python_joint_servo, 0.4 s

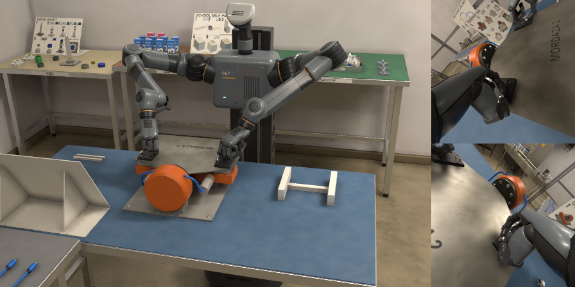R joints 66 98 -77 130 69 -40 38, 534 -259 118, -2 -1 -100, 92 38 -2, 3, tips 16 31 107, 25 57 109, 6 44 68, -13 42 60. L joints 112 68 -121 127 63 -24 53, 526 54 118, 0 0 -100, -70 72 0, 2, tips 18 -32 107, 25 -57 109, 6 -44 68, -13 -41 61. Torso joints 586. Base. Camera 2228 515 990, -87 -27 -41, -28 96 -3
right.servo_j([1.149, 1.714, -1.345, 2.276, 1.211, -0.699, 0.658])
right.gripper.move(0.003)
right.move_thumb(0.016, 0.031, 0.107)
right.move_index(0.025, 0.057, 0.109)
right.move_middle(0.006, 0.044, 0.068)
right.move_ring(-0.013, 0.042, 0.060)
left.servo_j([1.955, 1.179, -2.116, 2.213, 1.101, -0.421, 0.924])
left.gripper.move(0.002)
left.move_thumb(0.018, -0.032, 0.107)
left.move_index(0.025, -0.057, 0.109)
left.move_middle(0.006, -0.044, 0.068)
left.move_ring(-0.013, -0.041, 0.061)
torso.move(0.586)
base.move(0.000, 0.000, 0.000)

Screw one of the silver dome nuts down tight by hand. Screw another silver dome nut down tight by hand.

right.servo_j([1.104, 1.671, -1.325, 2.336, 0.906, -0.933, 1.224])
right.gripper.move(0.000)
right.move_thumb(0.018, 0.034, 0.106)
right.move_index(0.025, 0.054, 0.108)
right.move_middle(0.006, 0.044, 0.067)
right.move_ring(-0.013, 0.042, 0.059)
left.servo_j([2.054, 1.124, -2.176, 2.155, 1.568, -0.292, 0.379])
left.gripper.move(0.001)
left.move_thumb(0.018, -0.034, 0.106)
left.move_index(0.025, -0.054, 0.108)
left.move_ring(-0.013, -0.041, 0.060)
